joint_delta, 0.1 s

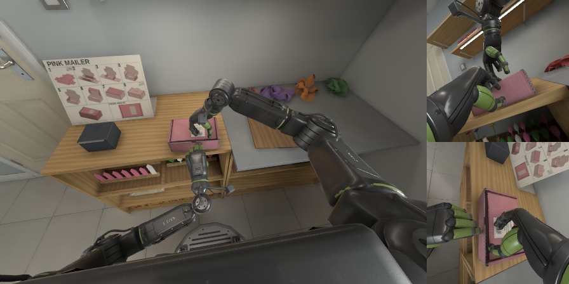R joints 68 25 -67 93 67 -75 6, 498 -22 86, -8 -13 -99, 56 82 -16, 46, tips 15 16 124, 24 77 125, 6 77 125, -10 40 66, -21 39 60. L joints 15 15 -70 103 -80 -71 97, 450 -10 42, 89 -7 -46, -46 -10 -88, 9, tips 15 -29 124, 15 -64 126, 6 -43 75, -10 -40 66, -21 -39 60. Torso joints 360. Base. Head -8 52. Camera 95 -11 541, 61 -9 -79, -14 -99 0

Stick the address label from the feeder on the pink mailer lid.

R499498497495504496497501t500500500i500501500m501502501r500500500l500500500 L502500503500502500499504t500500500i498492501m500500499r500499499l500500500 B500500500
